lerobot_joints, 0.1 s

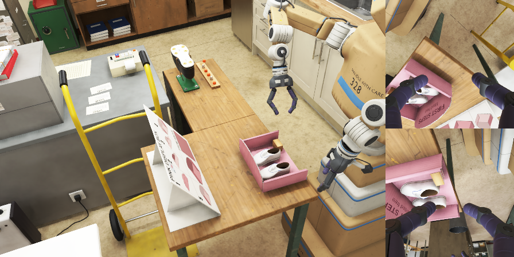R joints 119 54 -109 132 -51 12 13, 334 -172 162, 11 49 -86, -95 32 6, 37, tips 0 -27 146, 0 27 146. L joints 130 34 -120 116 -57 16 36, 405 198 176, 18 -18 -97, 73 69 1, 60, tips 0 39 146, 0 -38 147. Torso joints 455. Base. Camera 930 716 1026, -17 -73 -67, -94 31 -10
{"right_j1.pos": 118.5, "right_j2.pos": 54.4, "right_j3.pos": -108.8, "right_j4.pos": 132.3, "right_j5.pos": -51.1, "right_j6.pos": 11.9, "right_j7.pos": 12.6, "right_grip.pos": 29, "right_thumb_x.pos": 0.0, "right_thumb_y.pos": -27.1, "right_thumb_z.pos": 145.7, "right_index_x.pos": 0.0, "right_index_y.pos": 26.6, "right_index_z.pos": 146.4, "left_j1.pos": 130.3, "left_j2.pos": 34.1, "left_j3.pos": -119.5, "left_j4.pos": 116.3, "left_j5.pos": -57.4, "left_j6.pos": 16.1, "left_j7.pos": 36.3, "left_grip.pos": 48, "left_thumb_x.pos": 0.0, "left_thumb_y.pos": 38.7, "left_thumb_z.pos": 146.1, "left_index_x.pos": 0.0, "left_index_y.pos": -38.0, "left_index_z.pos": 146.8, "t1.pos": 455.0, "forward.pos": 0.0, "left.pos": 0.0, "turn_left.pos": 0.0}

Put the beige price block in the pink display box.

{"right_j1.pos": 123.6, "right_j2.pos": 60.8, "right_j3.pos": -107.0, "right_j4.pos": 139.4, "right_j5.pos": -55.0, "right_j6.pos": 13.7, "right_j7.pos": 23.6, "right_grip.pos": 30, "right_thumb_x.pos": 0.0, "right_thumb_y.pos": -27.8, "right_thumb_z.pos": 145.7, "right_index_x.pos": 0.0, "right_index_y.pos": 27.5, "right_index_z.pos": 146.4, "left_j1.pos": 130.3, "left_j2.pos": 34.0, "left_j3.pos": -119.5, "left_j4.pos": 116.3, "left_j5.pos": -57.4, "left_j6.pos": 16.1, "left_j7.pos": 36.3, "left_grip.pos": 48, "left_thumb_x.pos": 0.0, "left_thumb_y.pos": 39.0, "left_thumb_z.pos": 146.3, "left_index_x.pos": 0.0, "left_index_y.pos": -38.4, "left_index_z.pos": 147.3, "t1.pos": 455.0, "forward.pos": 0.0, "left.pos": 0.0, "turn_left.pos": 0.0}
